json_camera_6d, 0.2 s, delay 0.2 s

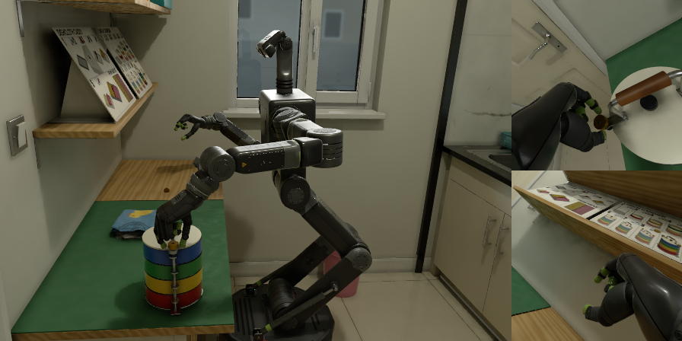R -341 -169 1973, -63 70 -34, -41 -67 -62, 26, tips 15 18 124, 15 75 125, 7 43 74, -10 40 66, -22 39 59. L -199 173 1054, -3 95 31, 93 -8 36, 15, tips 11 -26 125, 19 -69 126, 7 -44 70, -10 -41 62, -22 -40 56. Base. Camera 700, 3 -95 -31
{"right": {"position": [-0.341, -0.169, 1.973], "rotation": [0.660, 0.251, -0.708, -0.406, -0.673, -0.618], "gripper": 0.026, "thumb": [0.015, 0.018, 0.124], "index": [0.015, 0.075, 0.125], "middle": [0.007, 0.043, 0.074], "ring": [-0.010, 0.040, 0.066], "little": [-0.022, 0.039, 0.059]}, "left": {"position": [-0.199, 0.173, 1.054], "rotation": [-0.365, -0.300, 0.881, 0.930, -0.084, 0.357], "gripper": 0.015, "thumb": [0.011, -0.026, 0.125], "index": [0.019, -0.069, 0.126], "middle": [0.007, -0.044, 0.070], "ring": [-0.010, -0.041, 0.062], "little": [-0.022, -0.040, 0.056]}, "base": [0.000, 0.000, 0.000]}

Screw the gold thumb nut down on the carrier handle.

{"right": {"position": [-0.341, -0.169, 1.974], "rotation": [0.660, 0.251, -0.708, -0.407, -0.673, -0.618], "gripper": 0.026, "thumb": [0.015, 0.019, 0.124], "index": [0.015, 0.075, 0.125], "middle": [0.007, 0.043, 0.074], "ring": [-0.010, 0.040, 0.066], "little": [-0.021, 0.039, 0.059]}, "left": {"position": [-0.199, 0.173, 1.054], "rotation": [-0.365, -0.300, 0.881, 0.931, -0.084, 0.357], "gripper": 0.000, "thumb": [0.014, -0.040, 0.121], "index": [0.018, -0.054, 0.122], "middle": [0.007, -0.044, 0.070], "ring": [-0.010, -0.041, 0.062], "little": [-0.021, -0.041, 0.056]}, "base": [0.000, 0.000, 0.000]}
